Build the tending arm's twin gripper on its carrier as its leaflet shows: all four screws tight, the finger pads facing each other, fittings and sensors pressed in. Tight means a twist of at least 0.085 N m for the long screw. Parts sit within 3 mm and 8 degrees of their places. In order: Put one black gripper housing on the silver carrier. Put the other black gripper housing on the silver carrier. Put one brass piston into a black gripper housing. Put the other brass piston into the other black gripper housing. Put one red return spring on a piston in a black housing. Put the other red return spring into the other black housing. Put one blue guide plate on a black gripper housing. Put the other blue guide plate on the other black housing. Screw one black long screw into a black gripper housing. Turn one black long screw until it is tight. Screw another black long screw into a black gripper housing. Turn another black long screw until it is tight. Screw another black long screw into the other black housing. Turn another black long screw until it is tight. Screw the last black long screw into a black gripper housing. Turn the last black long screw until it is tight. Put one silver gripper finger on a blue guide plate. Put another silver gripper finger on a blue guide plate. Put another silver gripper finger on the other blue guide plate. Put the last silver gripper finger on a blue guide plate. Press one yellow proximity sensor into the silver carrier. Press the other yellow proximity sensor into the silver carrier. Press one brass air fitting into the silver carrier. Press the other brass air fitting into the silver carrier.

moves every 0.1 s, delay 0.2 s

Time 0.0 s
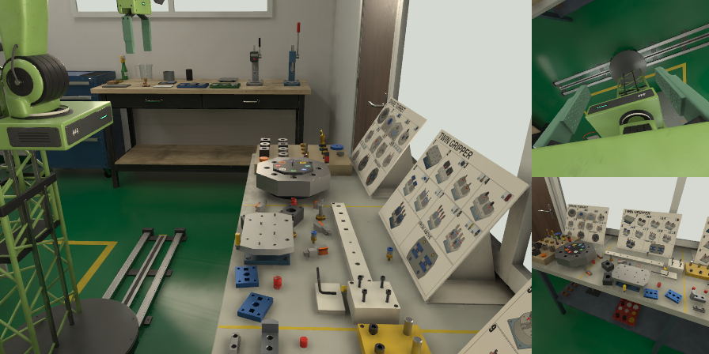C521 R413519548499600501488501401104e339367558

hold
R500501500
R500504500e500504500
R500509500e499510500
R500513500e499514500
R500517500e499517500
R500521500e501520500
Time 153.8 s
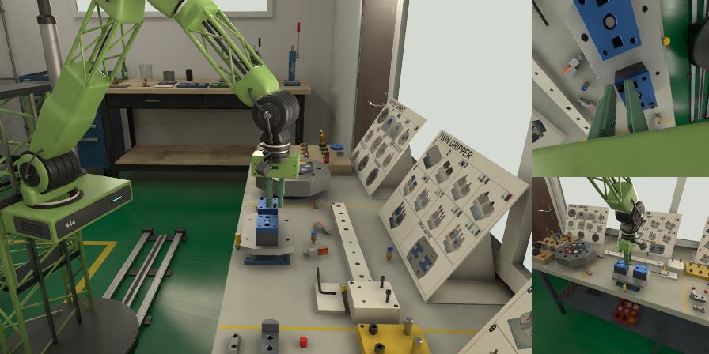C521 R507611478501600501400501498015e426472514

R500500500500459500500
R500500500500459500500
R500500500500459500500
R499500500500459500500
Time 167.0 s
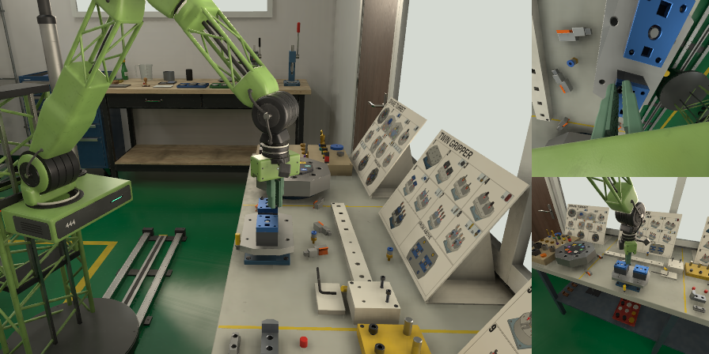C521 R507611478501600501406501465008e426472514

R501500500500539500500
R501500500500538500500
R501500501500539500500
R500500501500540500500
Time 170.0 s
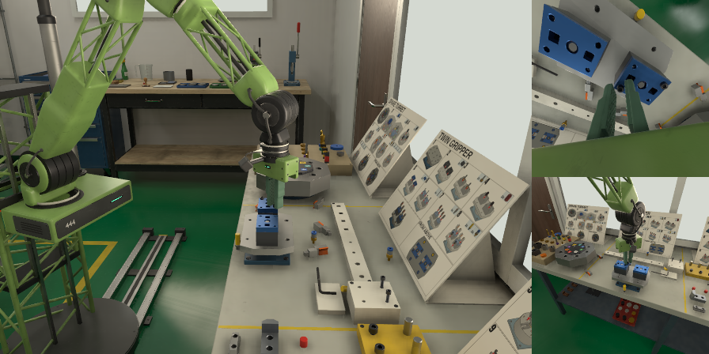C521 R505611478502600500420501560016e426472514

R500500500500461500500
R500500500500461500500
R500500500500462500500
R500500500500462500500
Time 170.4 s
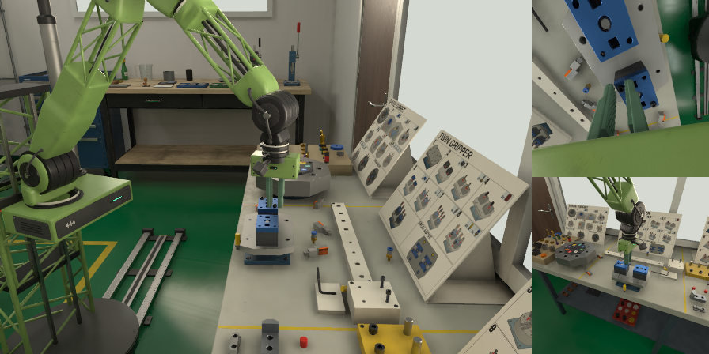C521 R506611478501600501400501497016e426472514

R500501500500461500500
R500501500500460500500
R500500500500460500500
R500500500500460500500
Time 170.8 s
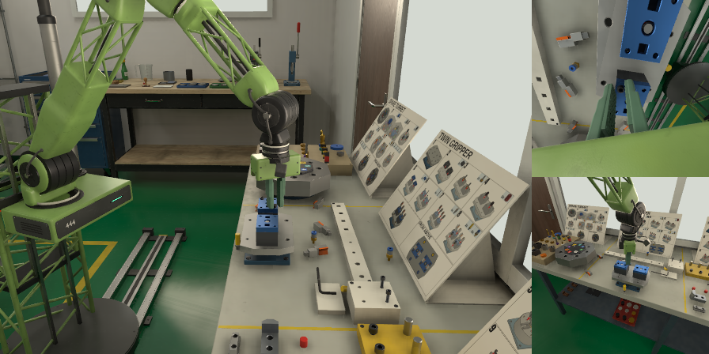C521 R507611479501600502419501441016e426472514

R499500500500459500500
R500500500500459500500
R500499500500459500500
R500499500500459500500
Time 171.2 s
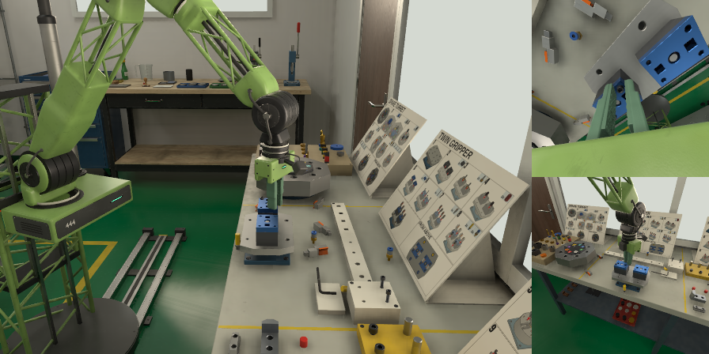C521 R507611480500600502462501408016e426472514

R500499500500459500500
R500500500500459500500
R500500500500460500500
R500500500500460500500
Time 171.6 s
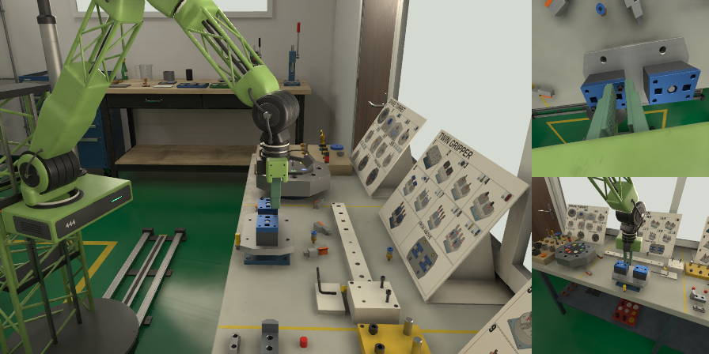C521 R507611481499600501524502403016e426472514

R500500500500459500500
R499500500500459500500
R500500500500459500500
R500501500500459500500
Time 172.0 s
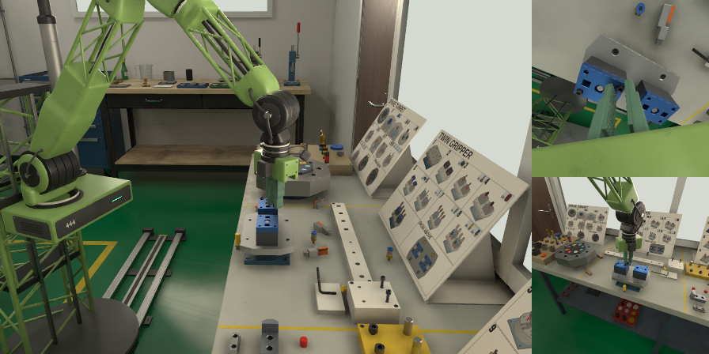C521 R506611481498600500576502435016e426472514

R500501500500459500500
R500500500500459500500
R500499500500459500500
R500500500500460500500
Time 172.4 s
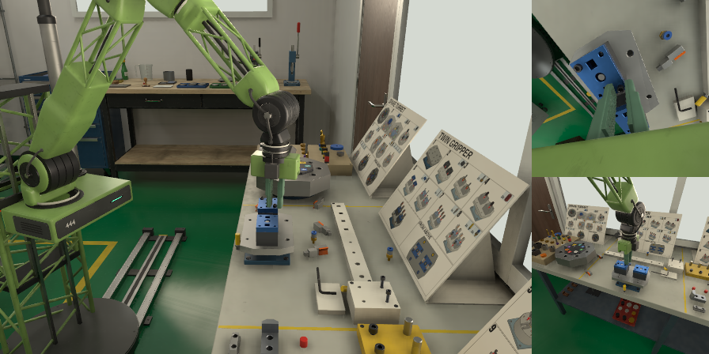C521 R505611481498600499600502492016e426472514

R500500500500460500500
R500500500500459500500
R500500500500459500500
R500500500500466500500
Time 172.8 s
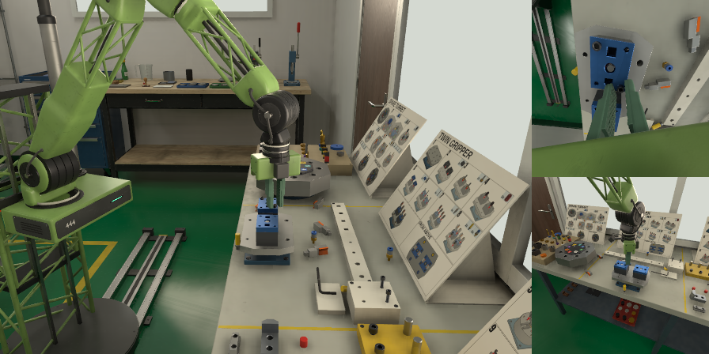C521 R504611481499600498581502559016e426472514

R500500500500482500500
hold
R500500500500499500500
hold
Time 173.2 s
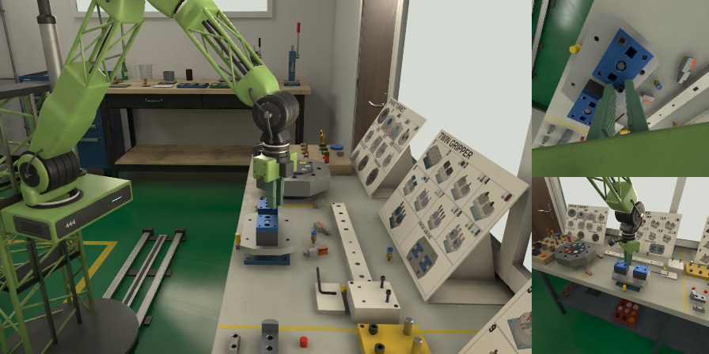C521 R504611480499600498565502576016e426472514

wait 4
R500501500
hold
hold
hold
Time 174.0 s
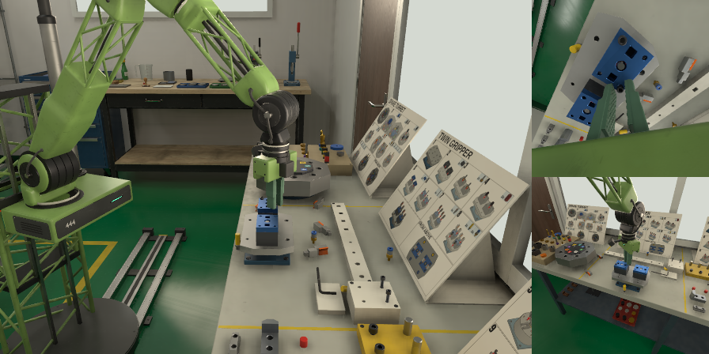C521 R504611480499600498564502577016e426472514

R500500500500518500484
R500500500500535500500
R500500500500540500500
R500500500500541500500
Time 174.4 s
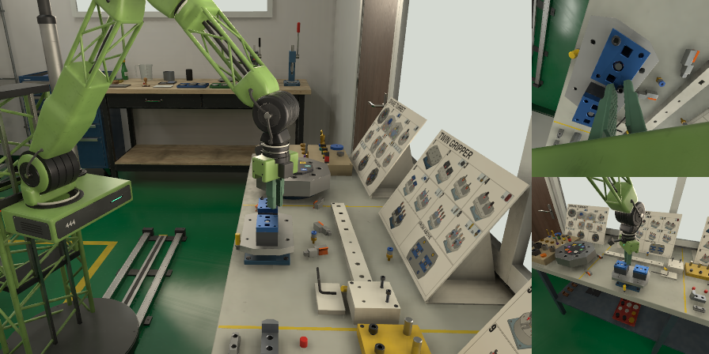C521 R504611481499600498582502557010e426472514

R500500500500541500500
R500500499500541500500
R500500499500541500500
R500500499500541500500
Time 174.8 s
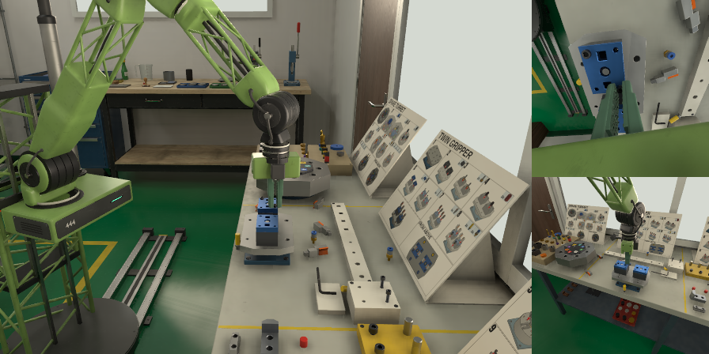C521 R505611481498600499600502498009e426472514

R500500500500541500500
R500500500500541500500
R500500500500541500500
R499500500500540500500
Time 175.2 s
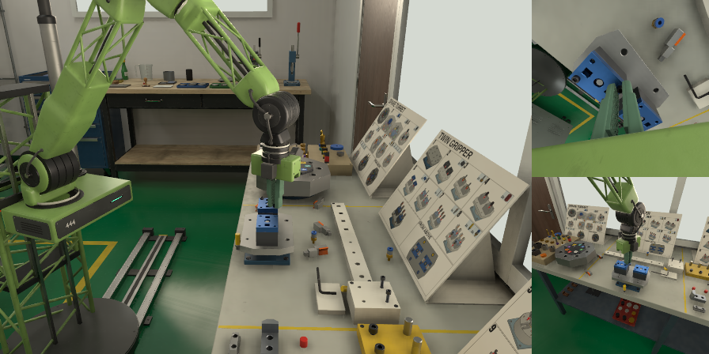C521 R506611481498600501580502439009e426472514

R500499500500540500500
R500499500500541500500
R500499500500541500500
R500499500500541500500
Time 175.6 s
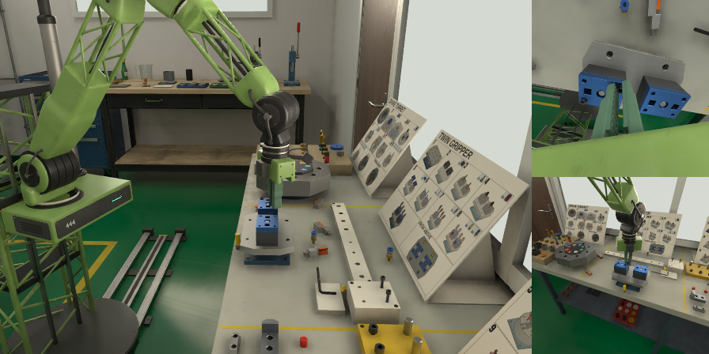C521 R507611481499600501522502402009e426472513

R500499500500541500500
R500499500500541500500
R500499500500541500500
R500499500500540500500
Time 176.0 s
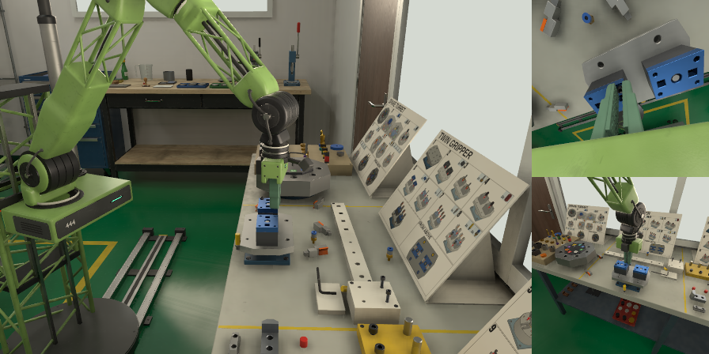C521 R507612480500600502460502408009e426472513

R500499500500540500500
R500499500500541500500
R500499500500540500500
R500499500500539500500
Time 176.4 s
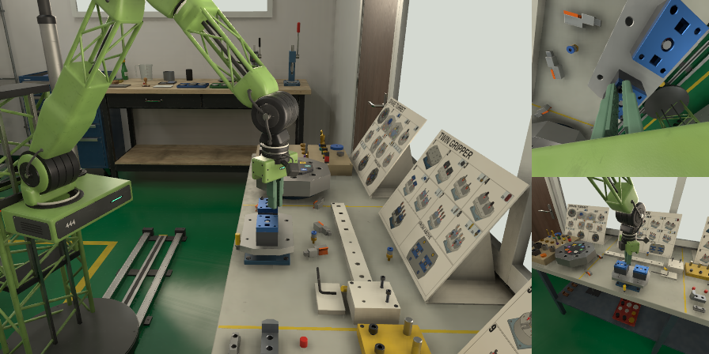C521 R507612479501600501418502443009e426472514

R500499500500539500500
R500500500500539500500
R500500500500539500500
R500500500500539500500
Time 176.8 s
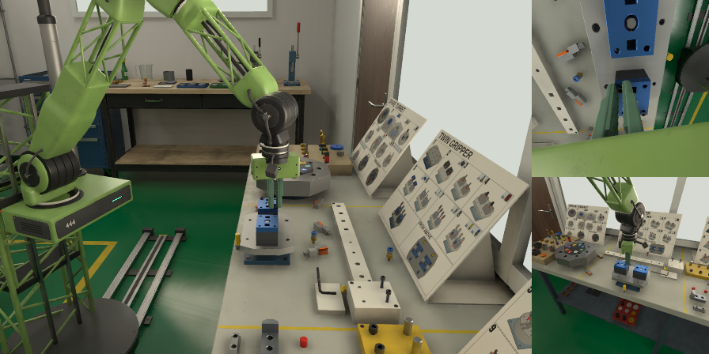C521 R506612478502600501400502499009e426472514

R500500500500539500500
R500500500500539500500
R500500500500539500500
R500500500500539500500
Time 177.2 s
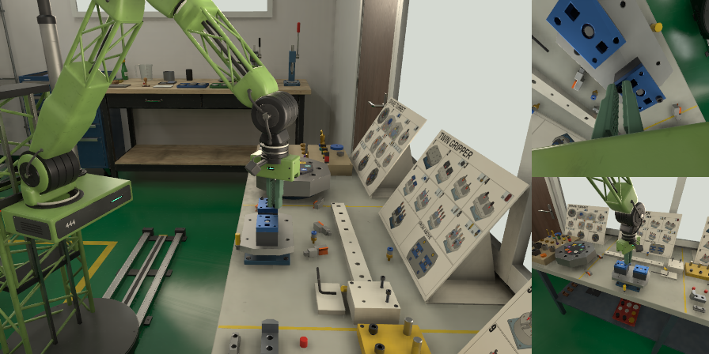C521 R505612478502600499421502562009e426472514

R500500500500538500500
R500500500500538500500
R500500500500539500500
R500499500500539500500
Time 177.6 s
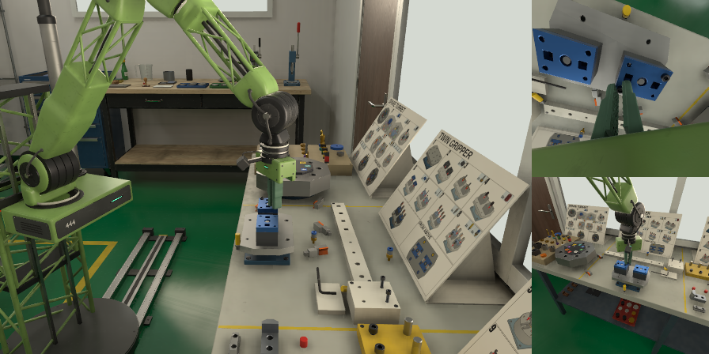C521 R504612479501600499462502593009e426472514

R500499500500533500500
R500499500500517500500
R500499500500505500500
hold
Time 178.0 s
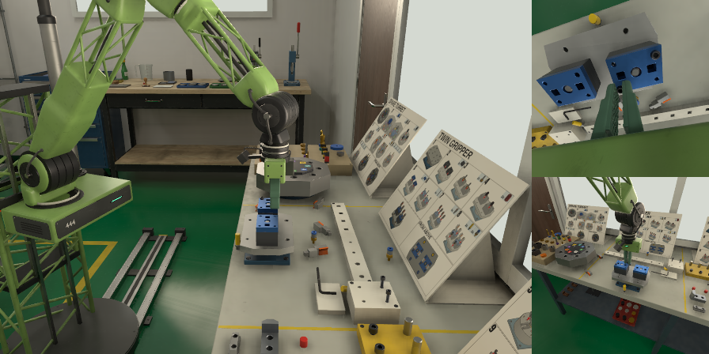C521 R504612479500600498506502600009e426472514

hold
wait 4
R500498500501483500515
R500497500501466500507
R500497500500461499500
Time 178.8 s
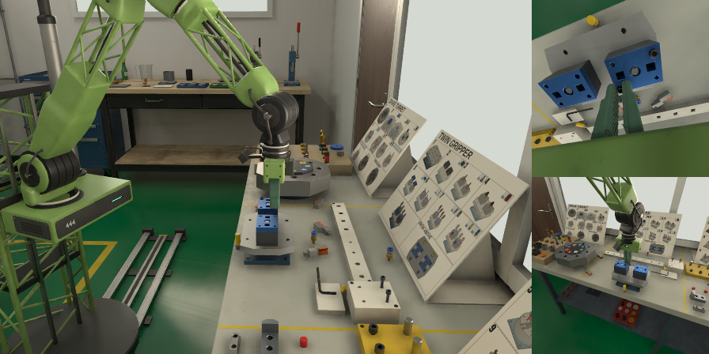C521 R504612479501600499497501600009e426472514

R500499501500461500500
R500500500500461500500
R500501500500460500500
R499500500500459500500
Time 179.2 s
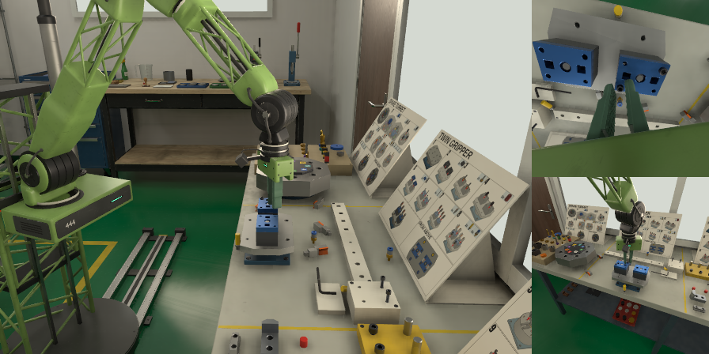C521 R505611478502600500441501581016e425472514

R500500500500459500500
R499500500500459500500
R499500500500459500500
R500500500500459501500
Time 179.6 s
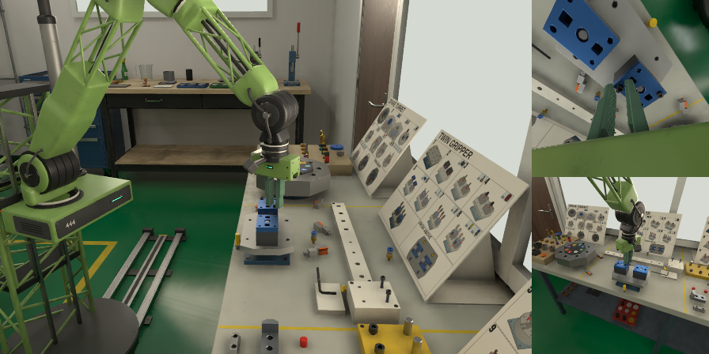C521 R505611478502600500405501530016e425472514

R501500500500459501500
R501501500500459500500
R500500500500459500500
R500500500500460500500
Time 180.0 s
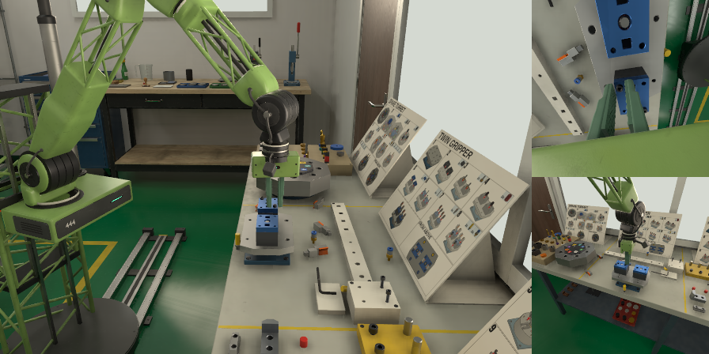C521 R507611479500600501405501468016e426472514

R500500500500460500500
R500500500500459500500
R500500500500459500500
R500500500500459500500
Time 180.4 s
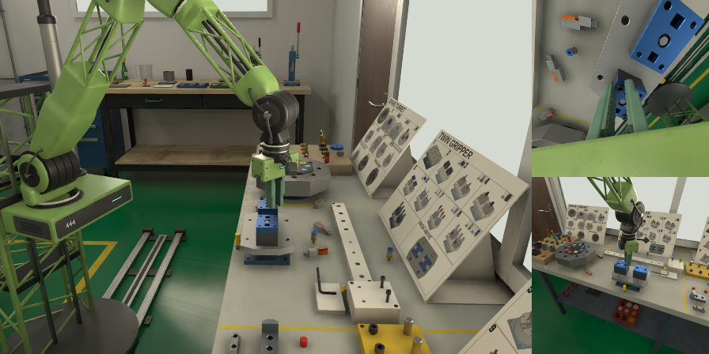C521 R507611479500600501442501419016e426472514

R500500500500459500500
R500500500500459500500
R500500500500459500500
R500500500500459500500
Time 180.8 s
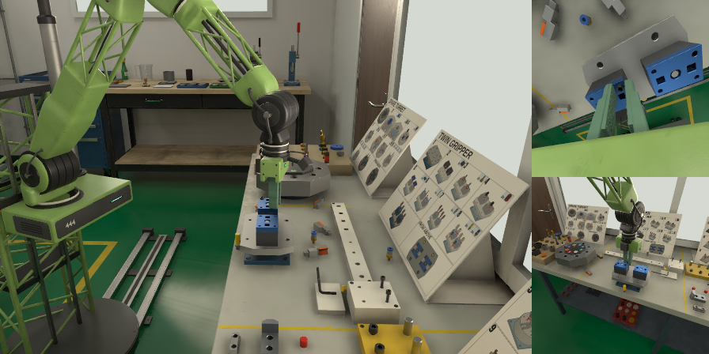C521 R507611480499600501493501400016e426472514

R500500500500459500500
R500500500500459500500
R500500500500460500500
R500500500500460500500
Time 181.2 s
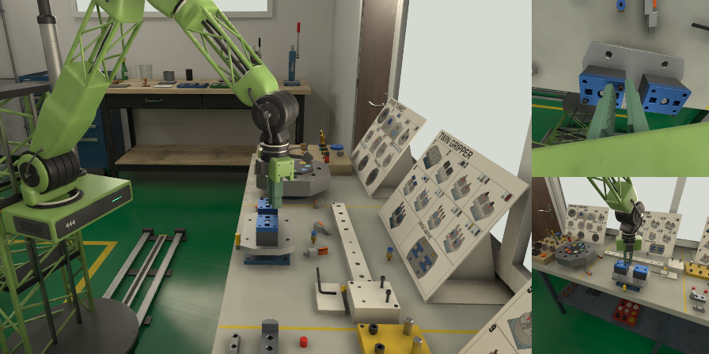C521 R507611481499600500553501415016e425472514

R500500500500461500500
R500500500500461500500
R500500500499461500500
R500500500499461500500
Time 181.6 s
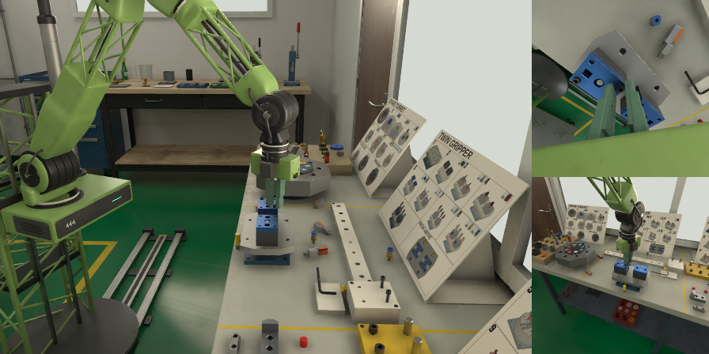C521 R506611481499600500595501468016e425472514

R500500500500461500500
R500500499500461500500
R500500499500461500500
R500500500500461500500
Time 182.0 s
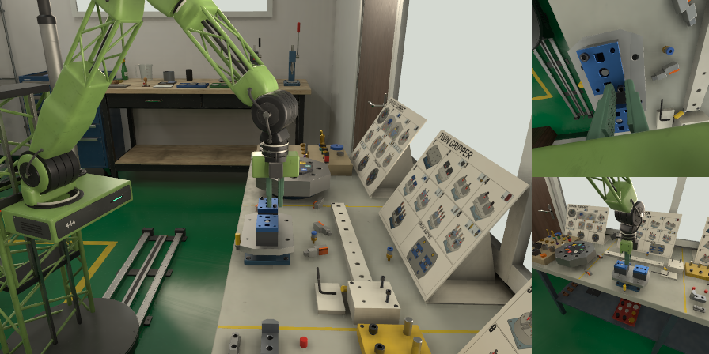C521 R505611481500600499598501520016e425472514

R500501500500461500500
R500500500500468500500
R500500500500483500500
hold
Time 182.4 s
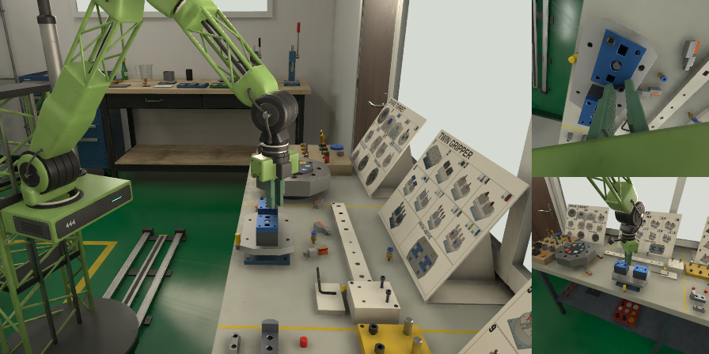C521 R504611480500600499570501571016e425472514

hold
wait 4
R501501500
hold
R500500500
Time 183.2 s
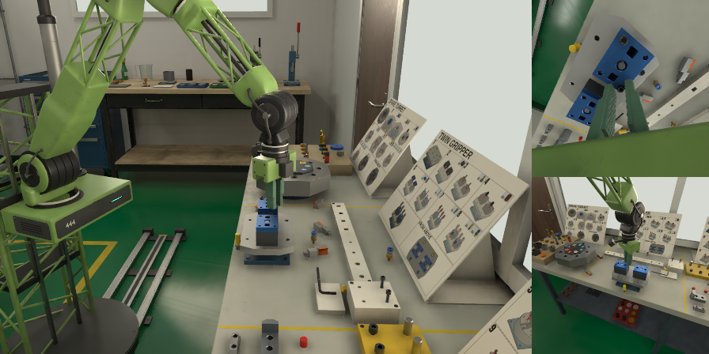C521 R504611480500600499564501577016e426472514

hold
R500500500500501500484
R500501500500513500500
R500501500500529500500
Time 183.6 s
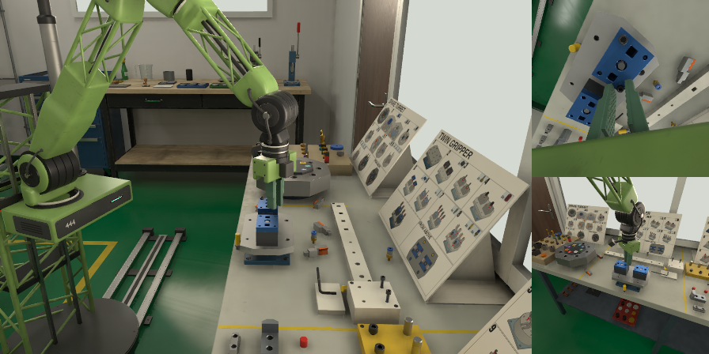C521 R504611480500600499564501577016e426472514

R500500500500537500500
R499500501500539500500
R500500501500539500500
R500500501500539500500
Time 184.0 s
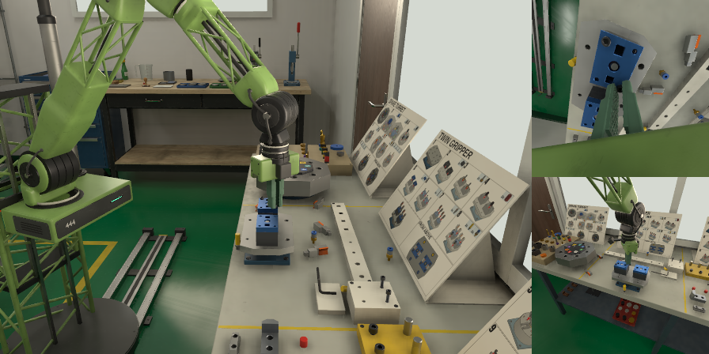C521 R505611481500600498591501542009e426472514

R500500501500539500500
R500500501500539500500
R500500501500539500500
R500500501500539500500
